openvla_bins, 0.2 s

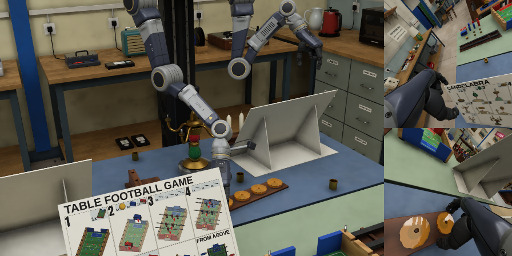R 108 245 1442, 3 93 37, -13 38 -92, 73, tips 15 3 124, 24 91 125, 6 91 125, -10 40 66, -22 39 59. L 464 -250 1704, 3 92 38, -77 -22 60, 43, tips 15 -7 124, 15 -87 126, 6 -44 74, -10 -40 66, -21 -39 60. Base. Camera 811, -3 -92 -39

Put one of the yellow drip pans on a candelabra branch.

128 128 128 128 128 128 176 128 133 128 128 124 128 128 124 128 128 128 128 128 128 128 128 128 128 128 128 128 114 128 128 128 128 128 128 128 128 128 128 128 128 128 128 128 128 128 128
